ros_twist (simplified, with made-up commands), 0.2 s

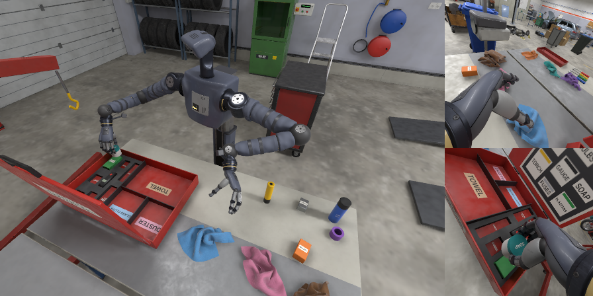R 509 -350 147, 0 0 -100, 73 69 0, 46, tips 15 16 124, 21 77 125, 4 78 125, -13 72 121, -27 74 109. L 483 414 242, 78 -10 -62, -13 -99 0, 96, tips 15 10 124, 21 -104 125, 4 -104 125, -13 -105 122, -28 -103 103. Base. Camera 873 697 982, -60 -43 -67, -59 81 1

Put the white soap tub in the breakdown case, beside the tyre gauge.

right_twist: {linear: {x: 0.071, y: -0.003, z: -0.005}, angular: {x: 0.00, y: 0.00, z: 0.00}}
right_gripper: {position: 0.032}
right_thumb: {thumb_x: 0.000, thumb_y: 0.000, thumb_z: 0.000}
right_index: {index_x: 0.000, index_y: 0.000, index_z: 0.000}
right_middle: {middle_x: 0.000, middle_y: 0.000, middle_z: 0.000}
right_ring: {ring_x: 0.000, ring_y: 0.000, ring_z: 0.000}
right_little: {little_x: 0.000, little_y: 0.000, little_z: 0.000}
left_twist: {linear: {x: 0.000, y: 0.000, z: 0.000}, angular: {x: 0.00, y: 0.00, z: 0.00}}
left_gripper: {position: 0.096}
left_thumb: {thumb_x: 0.000, thumb_y: 0.000, thumb_z: 0.000}
left_index: {index_x: 0.000, index_y: 0.000, index_z: 0.000}
left_middle: {middle_x: 0.000, middle_y: 0.000, middle_z: 0.000}
left_ring: {ring_x: 0.000, ring_y: 0.000, ring_z: 0.000}
left_little: {little_x: 0.000, little_y: 0.000, little_z: 0.000}
cmd_vel: {linear: {x: 0.000, y: 0.000}, angular: {z: 0.00}}
